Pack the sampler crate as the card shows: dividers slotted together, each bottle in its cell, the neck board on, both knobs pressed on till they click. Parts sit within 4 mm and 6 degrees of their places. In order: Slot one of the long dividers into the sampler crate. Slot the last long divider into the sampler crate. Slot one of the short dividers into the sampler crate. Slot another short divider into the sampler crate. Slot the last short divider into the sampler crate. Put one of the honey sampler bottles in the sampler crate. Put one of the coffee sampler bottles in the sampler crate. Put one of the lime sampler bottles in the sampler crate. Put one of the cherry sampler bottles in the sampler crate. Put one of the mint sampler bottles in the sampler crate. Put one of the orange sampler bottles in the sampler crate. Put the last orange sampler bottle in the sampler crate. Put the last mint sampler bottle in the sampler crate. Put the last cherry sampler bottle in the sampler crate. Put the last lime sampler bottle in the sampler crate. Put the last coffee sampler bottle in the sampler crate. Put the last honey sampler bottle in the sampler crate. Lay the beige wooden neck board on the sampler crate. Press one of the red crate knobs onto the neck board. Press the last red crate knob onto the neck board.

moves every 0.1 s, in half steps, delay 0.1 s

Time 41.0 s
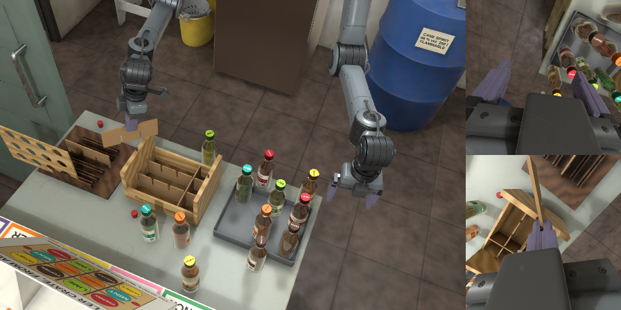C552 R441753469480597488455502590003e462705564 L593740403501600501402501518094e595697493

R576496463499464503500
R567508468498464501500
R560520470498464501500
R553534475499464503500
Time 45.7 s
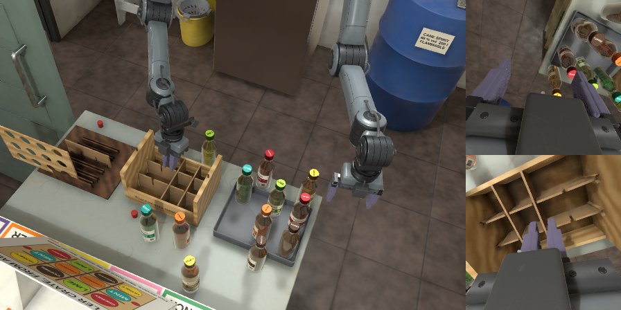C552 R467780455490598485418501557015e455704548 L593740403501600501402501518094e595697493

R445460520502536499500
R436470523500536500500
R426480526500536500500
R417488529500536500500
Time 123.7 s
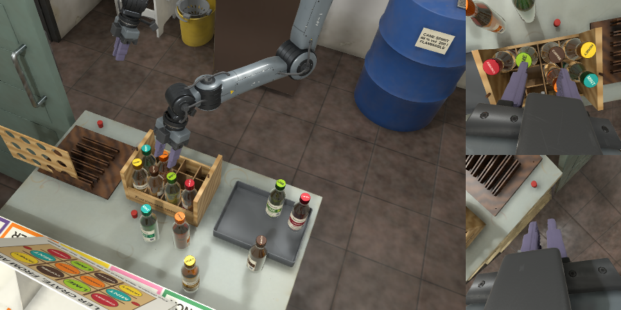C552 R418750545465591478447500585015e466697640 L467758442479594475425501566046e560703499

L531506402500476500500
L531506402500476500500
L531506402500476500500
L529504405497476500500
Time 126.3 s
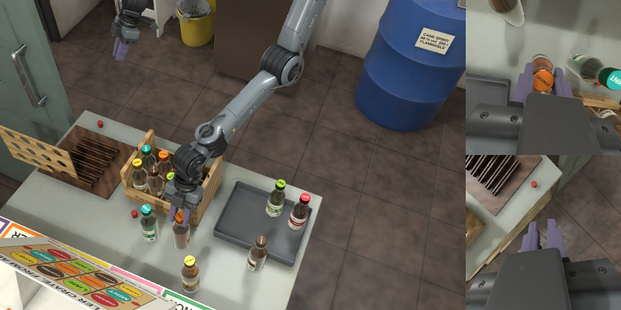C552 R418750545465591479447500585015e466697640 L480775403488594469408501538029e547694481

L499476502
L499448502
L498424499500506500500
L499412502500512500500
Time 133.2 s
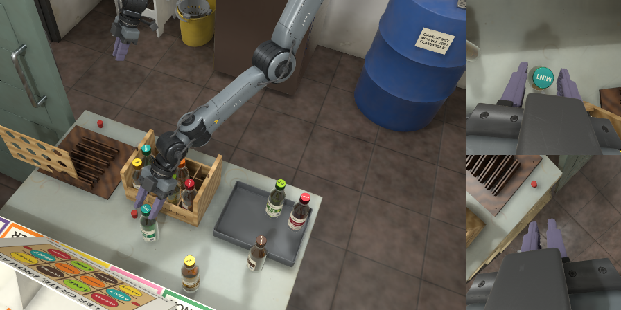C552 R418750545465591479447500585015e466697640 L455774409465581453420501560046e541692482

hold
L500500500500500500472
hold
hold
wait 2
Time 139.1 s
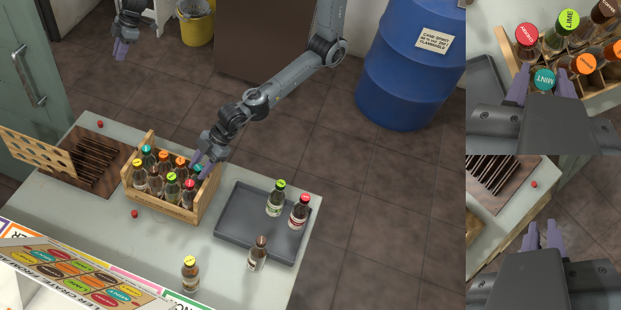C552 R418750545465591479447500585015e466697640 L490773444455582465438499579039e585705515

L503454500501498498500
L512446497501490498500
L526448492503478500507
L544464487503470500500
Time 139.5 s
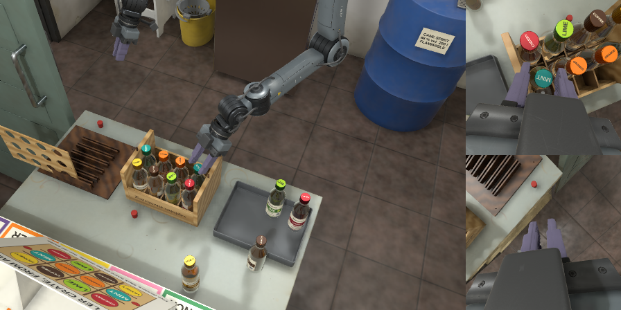C552 R418750545465591478447500585015e466697640 L491765444456582464436499577039e587704517

L557480482503466500500
L572492478504464498500
L581498477504464498500
L585500475504464498500
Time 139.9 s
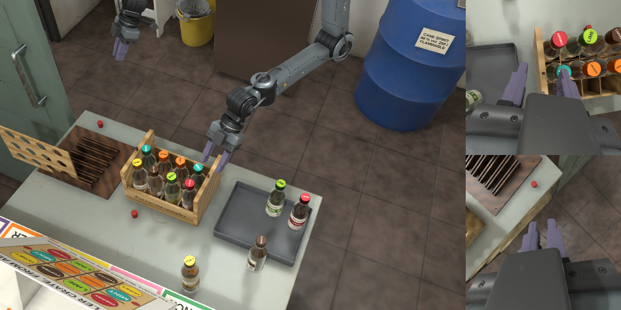C552 R418750545465591479447500585015e466697640 L503759441467584457419498558046e592703521

L588502474502464497500
L588502474502462497500
L586502476503464500500
L586502476503464500500
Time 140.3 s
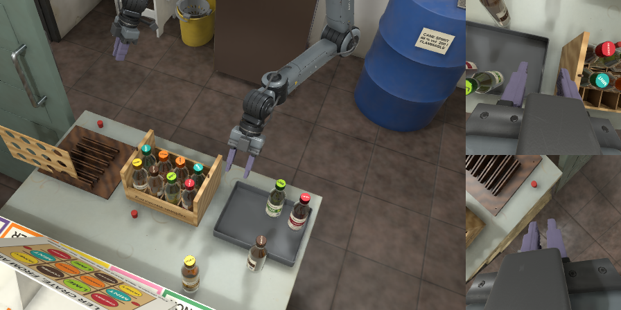C552 R418750545465591479447500585015e466697640 L523759435481585452406498533046e596702525

L586502476504464498500
L586500476504464498500
L586500476504464498500
L586498476504464498500
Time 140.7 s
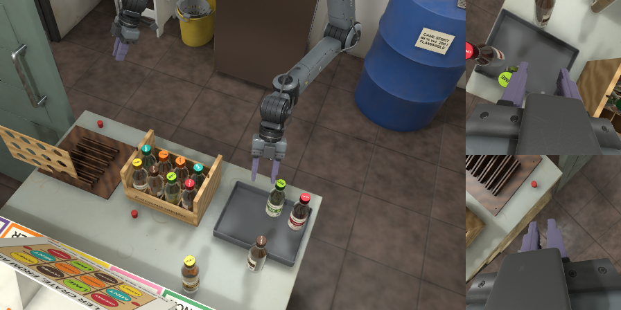C552 R418750545465591478447500585015e466697640 L542760430495587451400498506046e598701529

L588498474502462497500
L586500476502462497500
L584500479504466498500
L571500484503472500500
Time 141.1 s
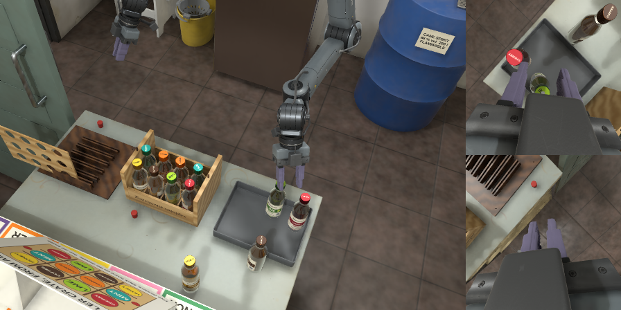C552 R418750545465591478447500585015e466697640 L561760424510588454403500478046e598701528

L555500488501476498500
L531500495501486498500
L510500497
hold
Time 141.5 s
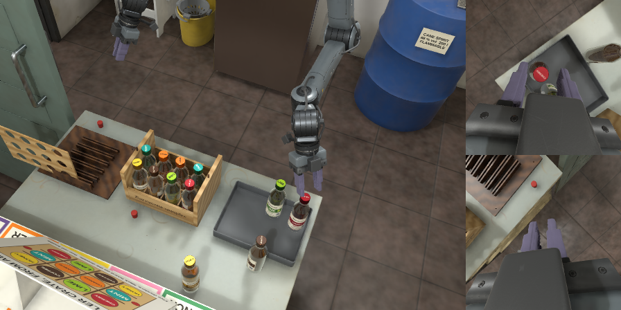C552 R418750545465591478447500585015e466697640 L573759422518589458408500461046e597701527

hold
L498522499
L497544500
L496548502
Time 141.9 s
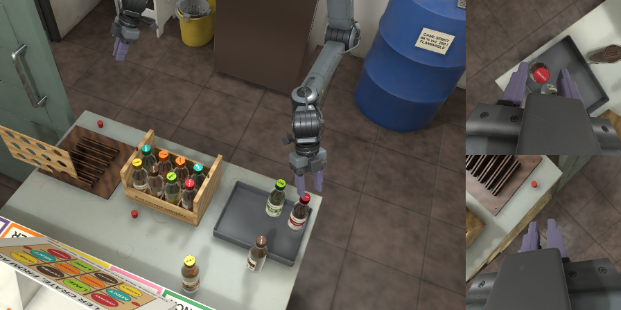C552 R418750545465591479447500585015e466697640 L573761422518589458408501461046e597701527

L499542502
L500538500
L500534500
L500520500
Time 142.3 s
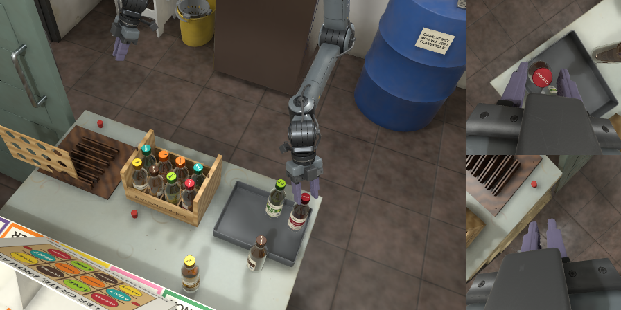C552 R418750545465591479447500585015e466697640 L573771422518589458408501461046e593702527

hold
hold
L499500502500500500472
hold
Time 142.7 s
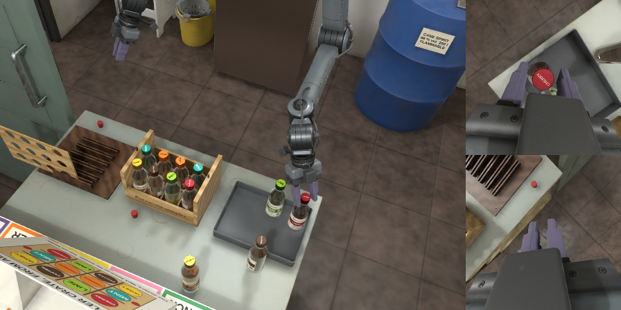C552 R418750545465591479447500585015e466697640 L573774422518589458408501461046e592703527

L500500500
hold
hold
hold
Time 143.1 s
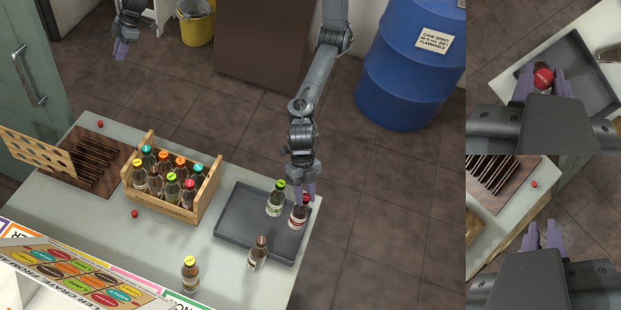C552 R418750545465591479447500585015e466697640 L573774422518589458408501461029e592703527

L500496500
L500472500
L501442498500504500500
L500418497500512500500
L497402498498518499500
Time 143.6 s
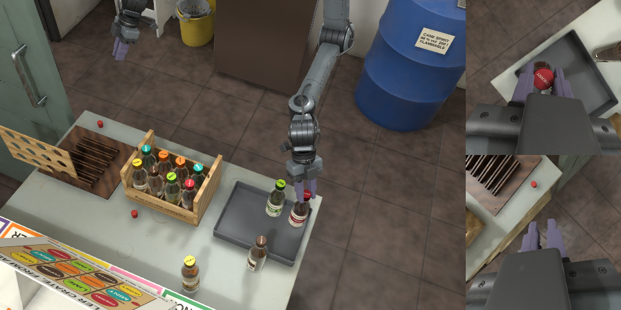C552 R418750545465591479447500585015e466697640 L573768422518589458407501462029e594702528

L497394498498522499500
L498390496497524500500
L495390496499524502500
L487394501500526500500
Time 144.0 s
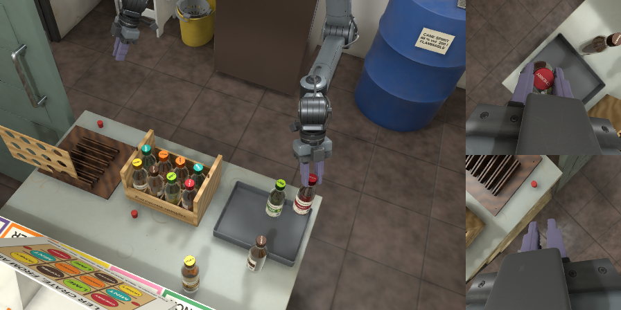C552 R418750545465591479447500585015e466697640 L572742422510589456402501480029e591702533

L463408513498528499500
L438430527497530500500
L416462538497528500500
L401486542500526500500
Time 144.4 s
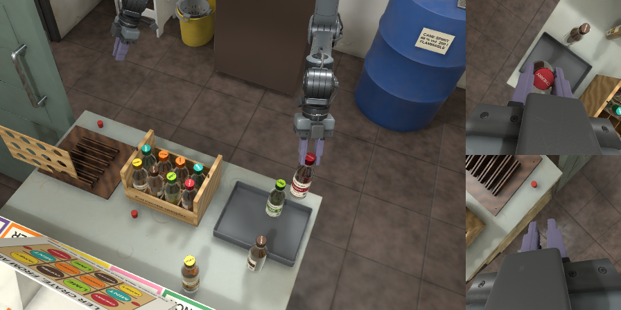C552 R418750545465591479447500585015e466697640 L565726425501589454400501499029e584703535

L400498543500526500500
L397500544499524502500
L396500546500524500500
L396498546500526500500
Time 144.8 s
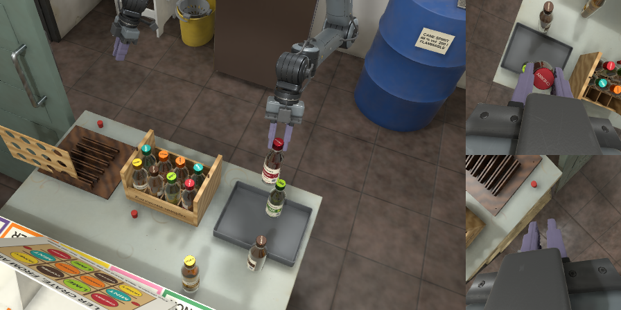C552 R418750546465591479448500585015e466697640 L542724435492589454402501518029e599700530

L396498546500524500500
L397502547500524500500
L400500543500526500500
L398500545500526500500
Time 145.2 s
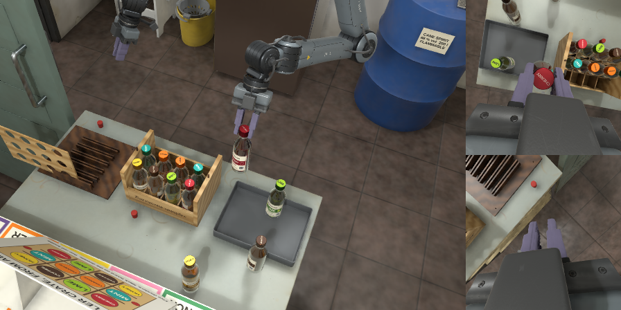C552 R418750545465591479448500585015e466697640 L520724445485589457407501536029e605698512

L397498547500524500500
L398498545500524500500
L396496546500524503500
L394496547500524503500
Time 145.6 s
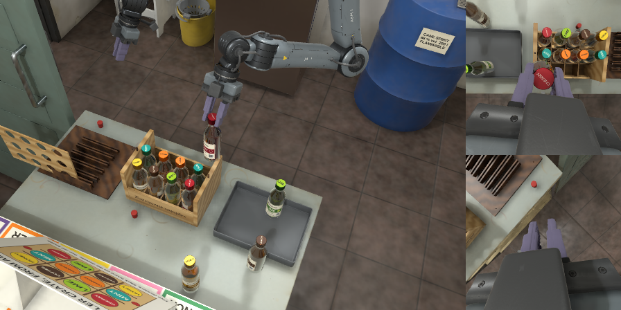C552 R418750545465591479448500585015e466697640 L495725457476589461416502555029e591701498

L397496547500524500500
L399496548500524500500
L399496548502526501500
L402498547502524501500
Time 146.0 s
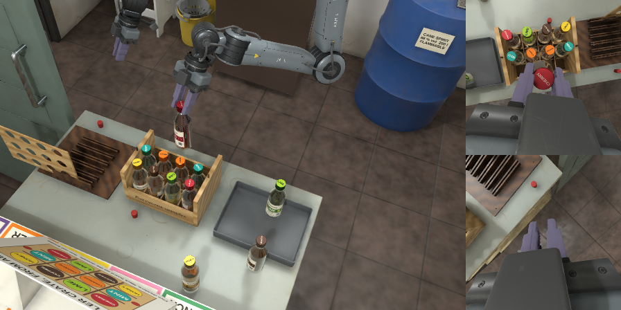C552 R418750545465591479448500585015e466697640 L475724466470589466426501567029e578702495

L415498540499520502500
L435498529499516502500
L466498517500510500500
hold
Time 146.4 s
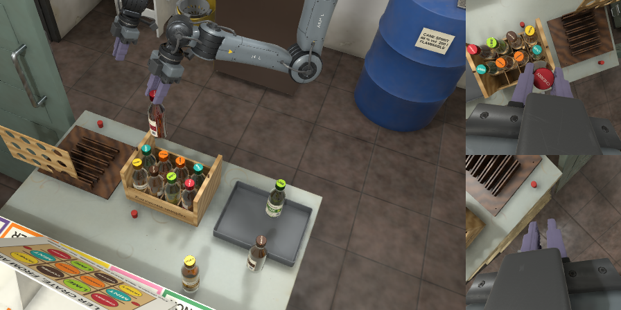C552 R418750545465591479448500585015e466697640 L456725475465589471438501578029e563702495

L501498498
hold
hold
hold
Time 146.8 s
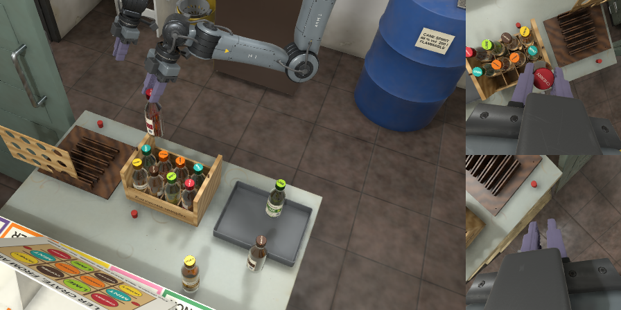C552 R418750545465591479447500585015e466697640 L455724476464589471439501579029e562702495

L498528499
L498562499
L500584500
L500592500e514490471
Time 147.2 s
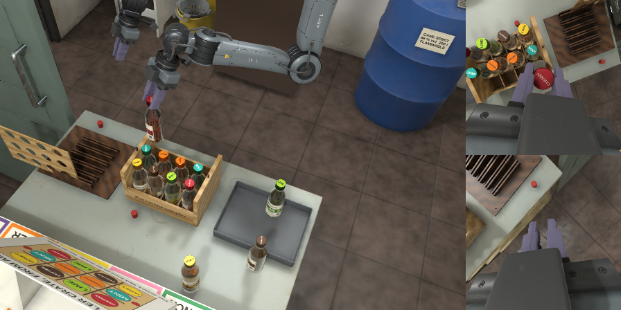C552 R418750545465591479447500585015e466697640 L455736475464589471439501579029e564702492

L499584502e507492473
L498568499500500500500e502494484
L496556502e497498493
L499550502
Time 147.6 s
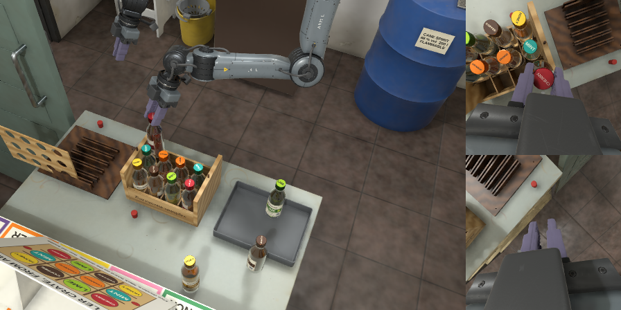C552 R418750545465591479447500585015e466697640 L454752475464589471439501579029e565700488

L499550502
L500554500
L500556500
L503554500
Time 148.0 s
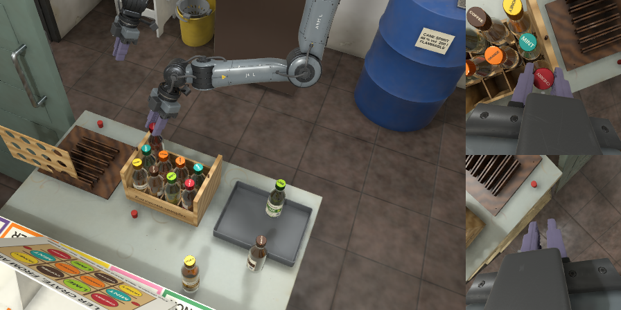C552 R418750545465591479448500585015e466697640 L454764476464589471439501579029e564700488

L502544501
L500532500
L498516499
L500502500
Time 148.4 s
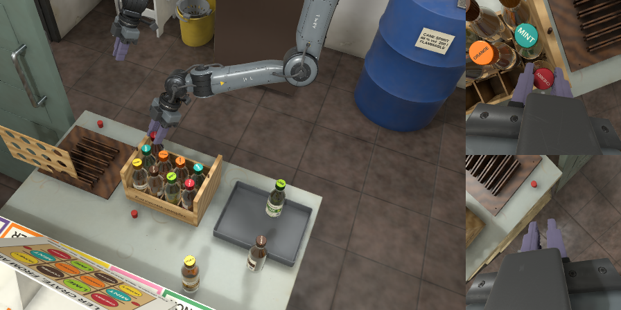C552 R418750545465591479448500585015e466697640 L454773475464589471439501579029e561700489

hold
hold
L501502498501500498514
L500502500500500500510
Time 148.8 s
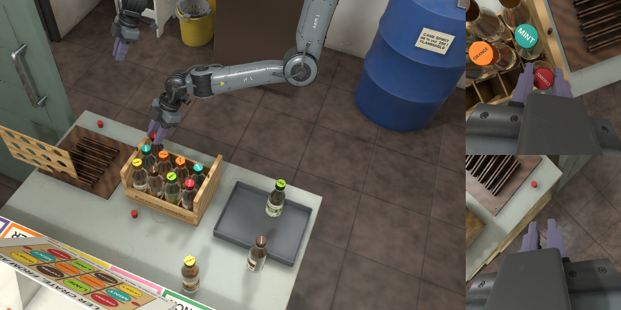C552 R418750545465591479447500585015e466697640 L454773475464589471439500579029e562700489

hold
hold
hold
L500500500
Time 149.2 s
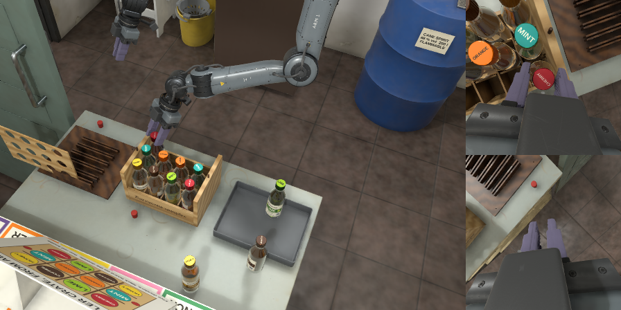C552 R418750545465591479447500585015e466697640 L454773475464589471439500579039e561700489

L500496500
L502476501
L502454501500498500500
L507442497501490498500
L516438492501480498507
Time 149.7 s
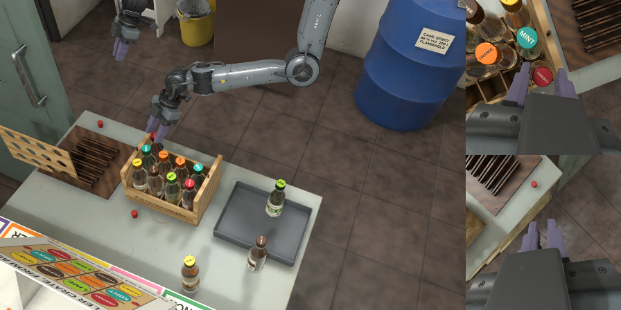C552 R418750545465591478447500585015e466697640 L454768476464589471438500579039e563700488

L537450482503472500500
L562466473504468498500
L581484467504466498500
L591498462503466500500
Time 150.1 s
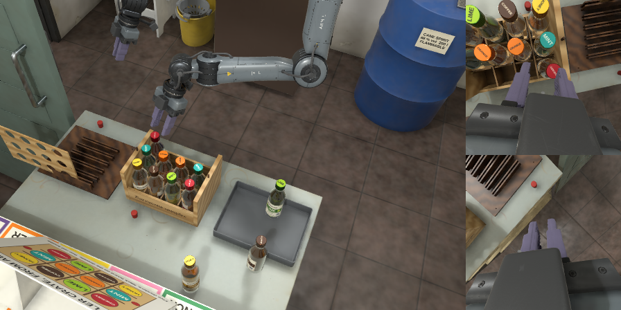C552 R418750545465591478447500585015e466697639 L462757472471590467424499565043e569701488

L596506459503468500500
L596506459504468498500
L595504460504468498500
L595504460503466500500
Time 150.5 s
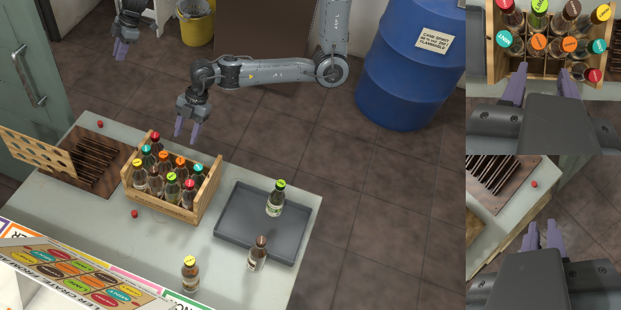C552 R418750545465591478447500585015e466697639 L486757462481591463409498541046e588699490

L596504459503466500500
L596504459502468497500
L596504459502468497500
L596504459504466498500
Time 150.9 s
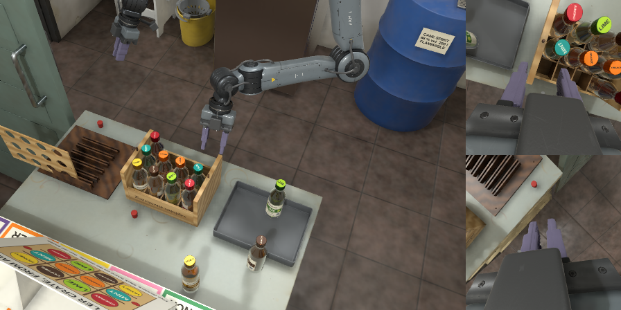C552 R418750545465591478447500585015e466697639 L504758454490592462402498520046e598698494

L595506460504466498500
L593506463503468500500
L592504461503468500500
L594504462504468498500
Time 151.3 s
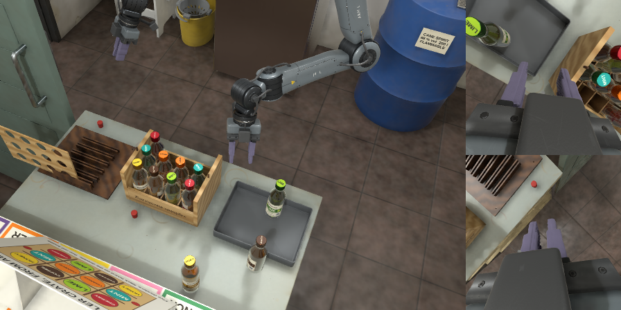C552 R418750545465591478447500585015e466697639 L526759445500593464400498495046e606697505

L594504462502468497500
L591504462501468498500
L578502467501472498500
L561504477503480500500
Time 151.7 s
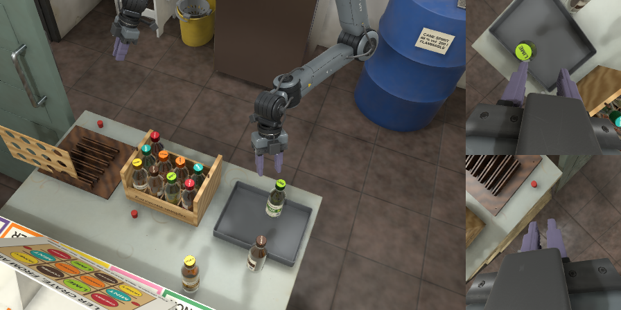C552 R418750545465591478447500585015e466697640 L547760437510594467405500470046e606698517

L532502486501490498500
L510500497
hold
L498500499500500500500
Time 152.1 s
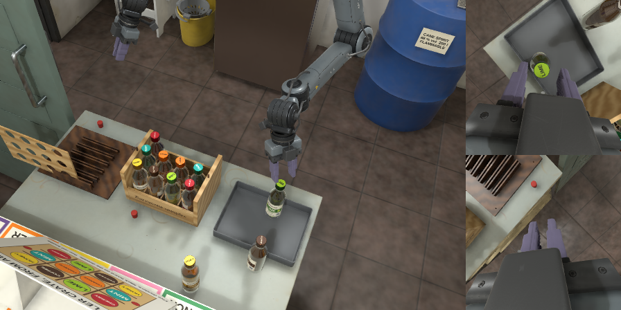C552 R418750545465591479447500585015e466697640 L555760434513594470408501461046e605699520

hold
L498504499e505496496
L500522500
L500540500
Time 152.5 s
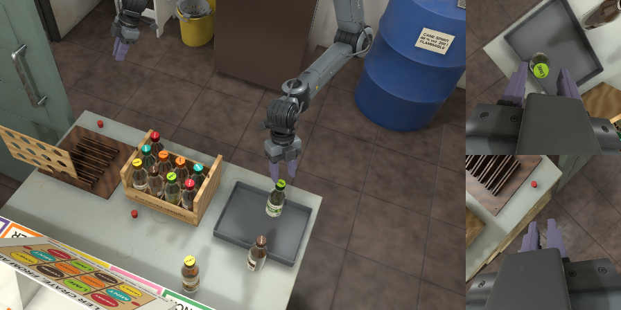C552 R418750545465591479447500585015e466697640 L555761434514594470408501461046e605698519

L496544502
L499540502
L502540501
L502536501
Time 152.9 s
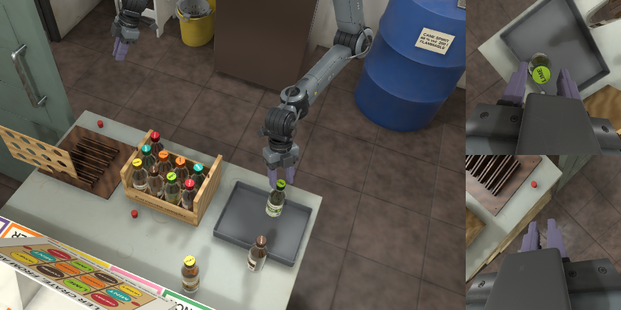C552 R418750545465591479447500585015e466697640 L555769434514594470408501461046e604699519

L500520500
hold
L500500500
L499500502500500500472
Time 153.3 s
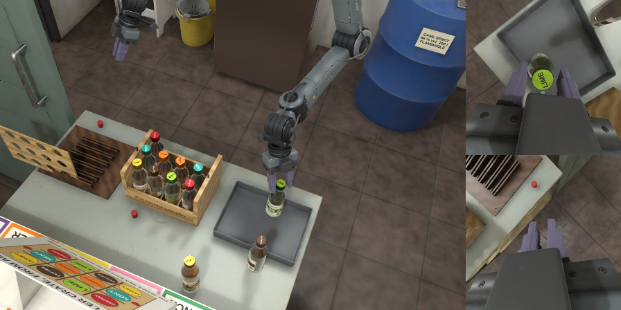C552 R418750545465591479447500585015e466697640 L555774434513594470408501461046e603700519

hold
hold
hold
hold
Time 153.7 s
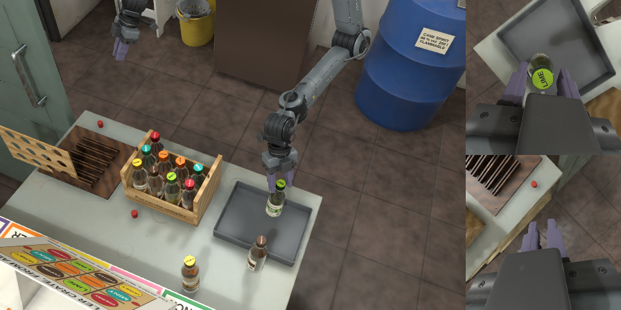C552 R418750545465591479447500585015e466697640 L555774434513594470408501461039e603700518

hold
L501496498
L501474498
L498448499500502500500
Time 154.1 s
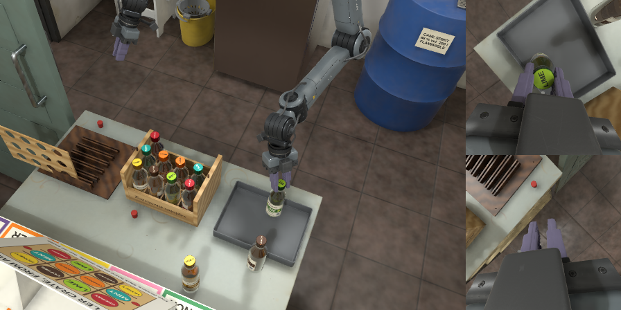C552 R418750545465591479447500585015e466697640 L555774434514594470408501461029e603700519

L490426500500514500500
L482414504499524502500
L466410513497530500500
L449416520498532499500
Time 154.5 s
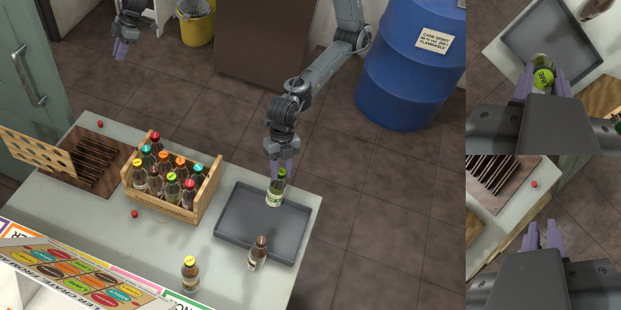C552 R418750545465591479447500585015e466697640 L552757435509594468404500473029e604699522

L440432521500534500500
L435446522500534500500
L429454527500534500500
L423456528499536502500
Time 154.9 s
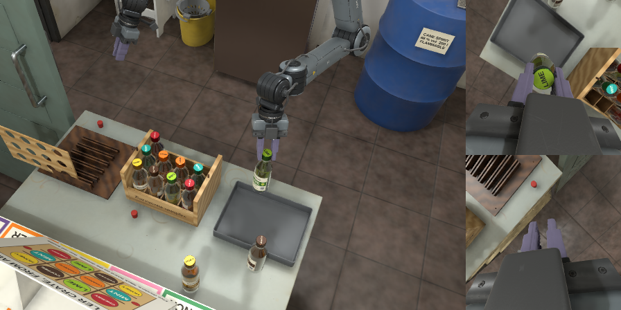C552 R418750545465591479447500585015e466697640 L536742441500594467400501503029e602700521

L415462535499536502500
L410466539500534500500
L411470537500532500500
L409474538499532502500
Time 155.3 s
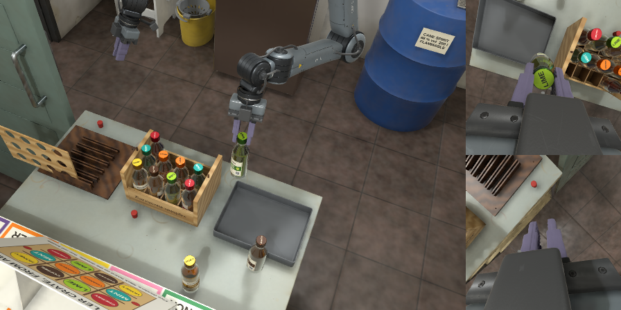C552 R418750545465591479447500585015e466697640 L520735448492594468403501526029e598701517

L408474539500532500500e448514480
L408472539500532500500
L406472538500532503500
L409474538502534501500
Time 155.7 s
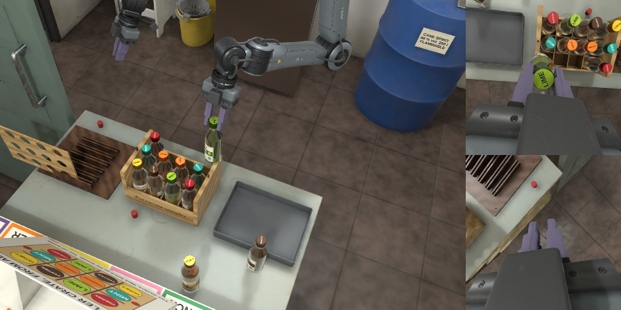C552 R418750545465591479448500585015e466697640 L497729458484594471414501551029e584704511

L414478537500534500500
L421480534499534502500
L431482531499532502500
L433486531500528500500
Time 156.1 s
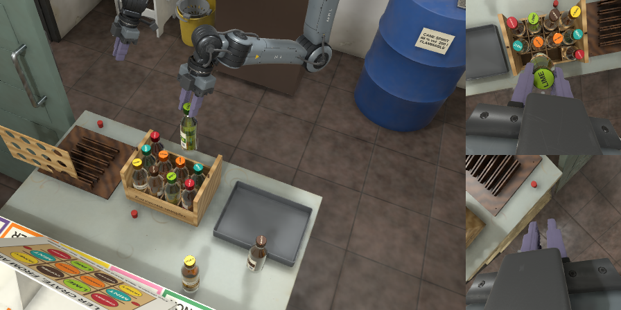C552 R418750545465591479447500585015e466697640 L479725466477594476430501572029e570705511

L438494527500522500500
L448500521500512500500
L472502512500504500500
L490500503
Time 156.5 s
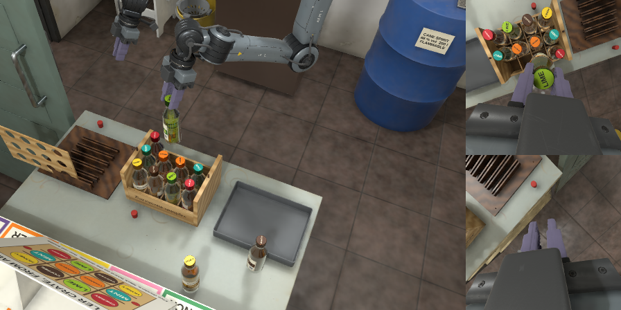C552 R418750545465591479448500585015e466697640 L469724470475594479438501579029e563705510

hold
hold
L502528501502502501500
L502562501
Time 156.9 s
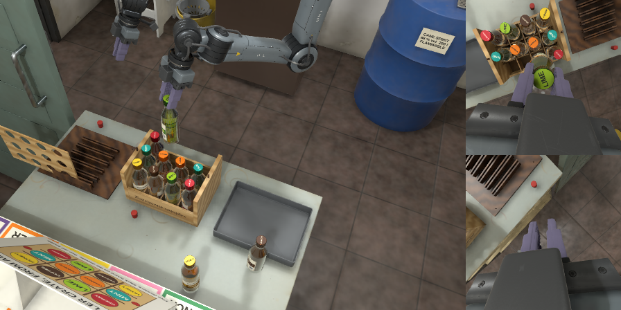C552 R418750545465591479447500585015e466697640 L468725470474594479439501579029e562705509

L504586501
L504592498500500500500
L503586500
L500572500
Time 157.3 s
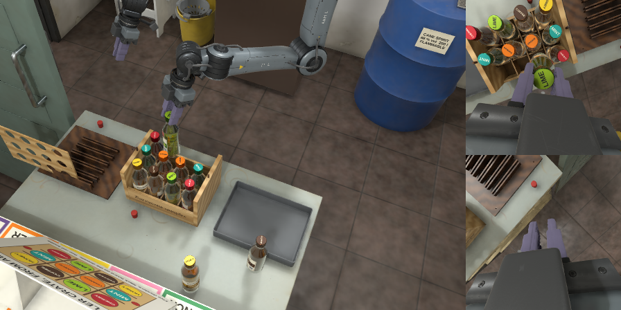C552 R418750545465591479447500585015e466697640 L469747470473594480439500579029e570705505

L498558499
L501550498
L502552501
L502554501
